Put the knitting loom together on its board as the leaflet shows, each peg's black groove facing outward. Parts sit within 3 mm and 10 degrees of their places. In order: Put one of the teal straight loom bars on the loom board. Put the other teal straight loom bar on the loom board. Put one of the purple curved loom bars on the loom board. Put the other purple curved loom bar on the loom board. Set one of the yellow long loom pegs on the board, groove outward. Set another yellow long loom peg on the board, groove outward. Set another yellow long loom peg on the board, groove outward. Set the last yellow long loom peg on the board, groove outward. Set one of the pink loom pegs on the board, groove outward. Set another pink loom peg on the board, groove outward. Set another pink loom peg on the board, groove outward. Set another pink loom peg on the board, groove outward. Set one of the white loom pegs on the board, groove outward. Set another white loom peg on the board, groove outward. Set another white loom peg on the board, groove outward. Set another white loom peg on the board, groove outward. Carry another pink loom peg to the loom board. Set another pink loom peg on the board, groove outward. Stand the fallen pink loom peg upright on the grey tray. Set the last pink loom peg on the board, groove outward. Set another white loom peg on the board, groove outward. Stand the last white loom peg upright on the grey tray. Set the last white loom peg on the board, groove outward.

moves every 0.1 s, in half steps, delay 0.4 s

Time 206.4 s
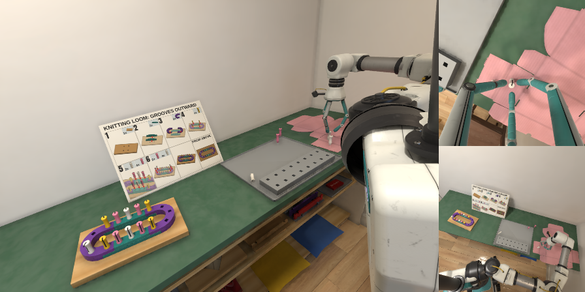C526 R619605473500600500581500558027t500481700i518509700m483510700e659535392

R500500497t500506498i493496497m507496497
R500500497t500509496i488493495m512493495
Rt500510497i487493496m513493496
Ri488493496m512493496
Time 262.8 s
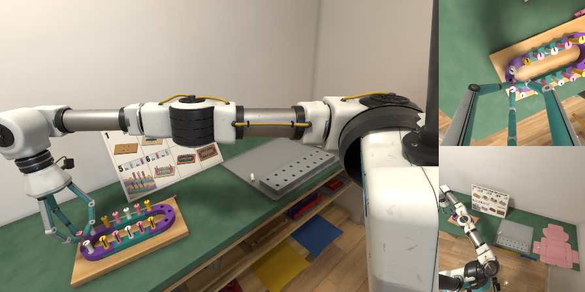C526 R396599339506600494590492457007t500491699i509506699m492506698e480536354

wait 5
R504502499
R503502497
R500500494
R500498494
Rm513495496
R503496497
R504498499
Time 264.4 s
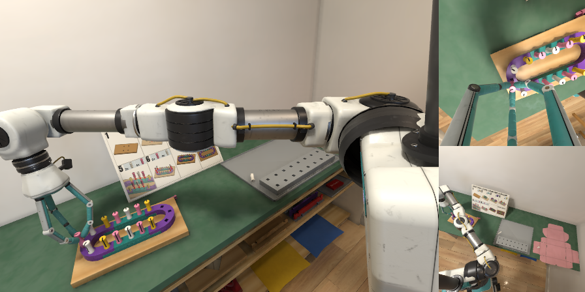C526 R395599338506600494590492456007t500491699i509506699m491506699e480536347

R507504499
hold
R506500500
hold
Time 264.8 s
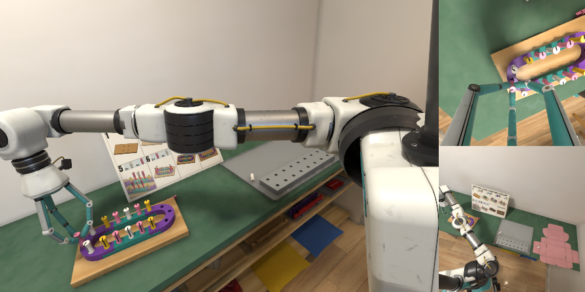C526 R395599338506600494590492456007t500491699i509506699m491506699e480536346

R504500499
R504500502
R506498500
R506498500
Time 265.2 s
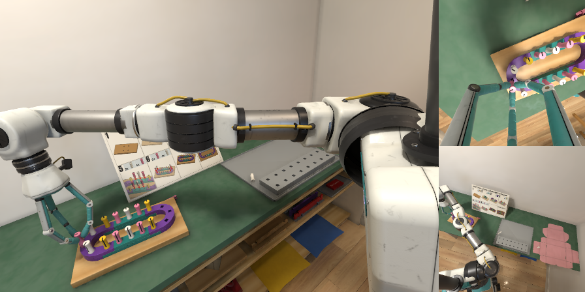C526 R395599339506600494590492456007t500491699i509506699m491506699e480535346

R506496500
R507496502
R507500502
hold
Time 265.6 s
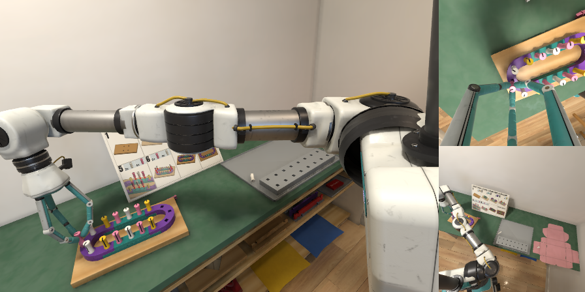C526 R394599339506600494590492456007t500491699i509506699m491506699e480535345

R507506499
R506506498
hold
R507502496
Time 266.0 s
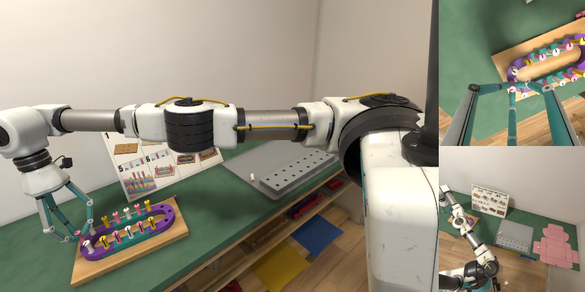C526 R394599340506600494590492456007t500491699i509506699m491506699e480535345

hold
R509498498
R510500499
R510498499
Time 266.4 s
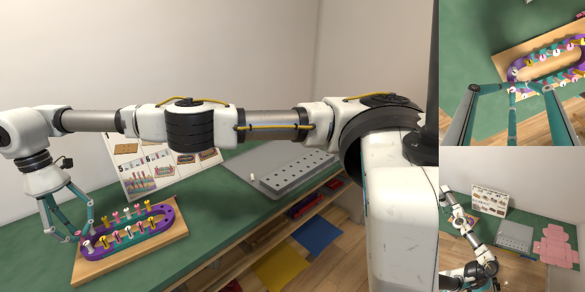C526 R394599340506600494590492456007t500491699i509506699m491506699e480536345

R510498499
R510498499
R509500498
R509502498
